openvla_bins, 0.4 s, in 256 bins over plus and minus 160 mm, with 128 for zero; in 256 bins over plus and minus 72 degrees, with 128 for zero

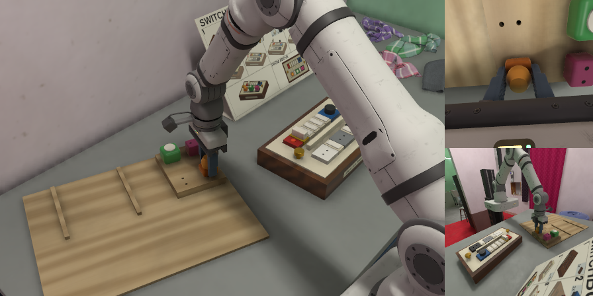R -33 42 1138, 1 78 62, -44 -55 71, 35. Base. Camera 788, -1 -78 -62

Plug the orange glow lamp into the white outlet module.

132 108 112 128 127 127 53 128 128 128
